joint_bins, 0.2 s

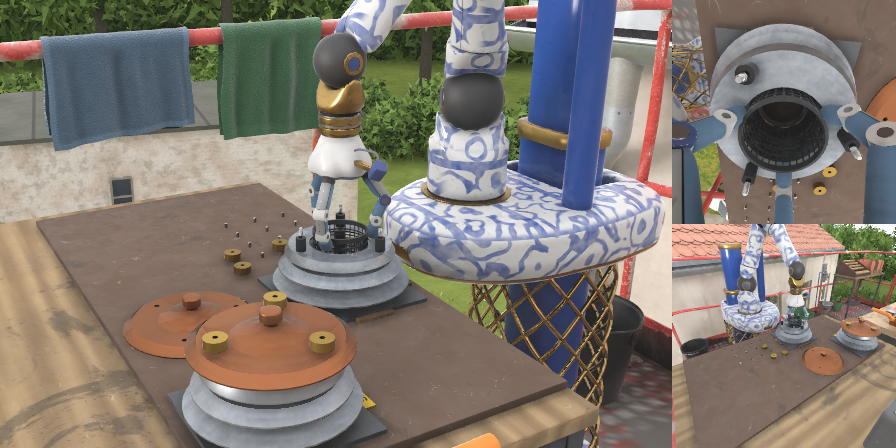R joints -61 15 -47 127 17 44 28, 386 113 912, 0 1 -100, 91 -42 0, 78, tips 0 -48 146, 41 23 146, -40 23 146. Torso joints 495. Base. Camera 955 1092 1361, -46 -81 -36, -87 50 0

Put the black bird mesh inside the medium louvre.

128 128 128 128 128 128 128 111 128 125 128 133 131 129 123 131 129 128 128 128 128
